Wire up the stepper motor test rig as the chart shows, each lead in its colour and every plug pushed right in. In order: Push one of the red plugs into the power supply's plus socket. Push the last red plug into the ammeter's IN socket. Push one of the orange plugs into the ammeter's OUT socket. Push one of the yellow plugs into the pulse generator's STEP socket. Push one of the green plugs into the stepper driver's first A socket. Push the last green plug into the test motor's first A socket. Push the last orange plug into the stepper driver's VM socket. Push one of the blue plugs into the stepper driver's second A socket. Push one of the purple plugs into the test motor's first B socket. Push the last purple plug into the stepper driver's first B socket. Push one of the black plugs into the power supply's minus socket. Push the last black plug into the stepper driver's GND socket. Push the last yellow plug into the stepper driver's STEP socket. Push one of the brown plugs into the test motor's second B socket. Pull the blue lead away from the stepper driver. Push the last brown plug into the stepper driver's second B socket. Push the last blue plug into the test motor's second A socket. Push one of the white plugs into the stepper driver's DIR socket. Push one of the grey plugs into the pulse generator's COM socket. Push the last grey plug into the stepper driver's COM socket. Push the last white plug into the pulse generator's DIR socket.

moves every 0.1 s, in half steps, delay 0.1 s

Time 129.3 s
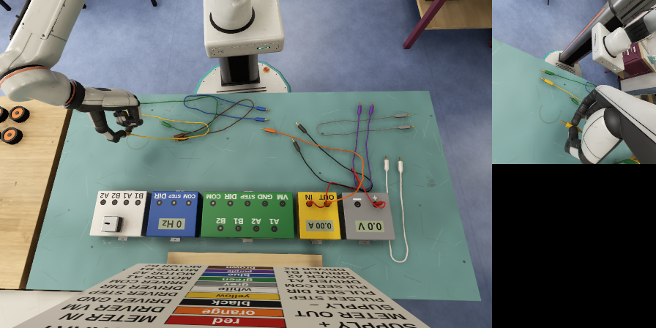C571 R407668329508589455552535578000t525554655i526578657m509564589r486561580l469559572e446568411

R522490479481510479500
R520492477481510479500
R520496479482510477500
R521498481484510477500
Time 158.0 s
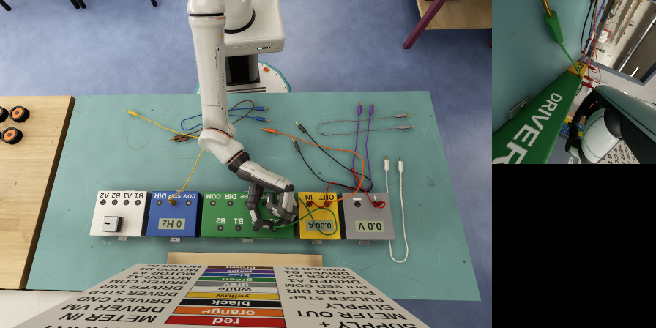C571 R512675261506528404600501506000t525555655i526579657m510564589r485561580l469560572e478577392

R498504502t503517491i503484491l501499500
R497506504t503518490i503483490
R499508504t503519490
R497510506t502518490i499481487
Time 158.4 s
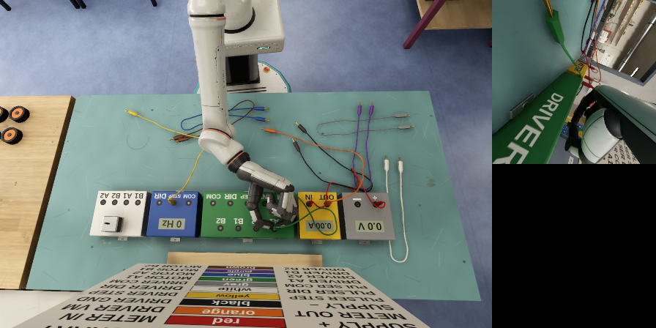C571 R513675261506528404600501506000t526556655i535580659m510564589r485561580l469559572e478578391

R494516509i493481486
R496516510
R499508506
R499508504t508517490i504482488
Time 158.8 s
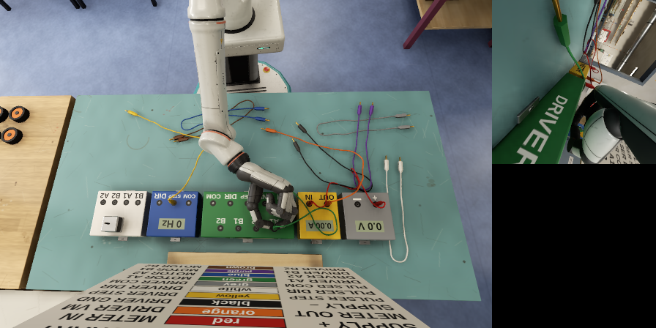C571 R512677261506527404600500506000t521556654i526579657m510564589r485561580l469559572e477578391

R499510504
R499512504
hold
hold
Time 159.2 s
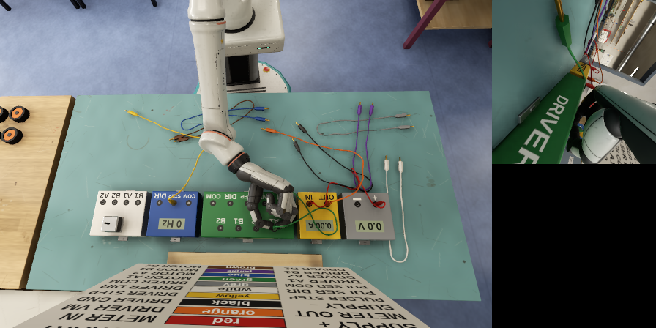C571 R512678261506528404600501506000t522556654i526579657m510564589r485561580l469559572e477579390

hold
R499508506t507514493i503486492
R499506506t507510495i502489494l500500499
R499504508t506508496i501491495
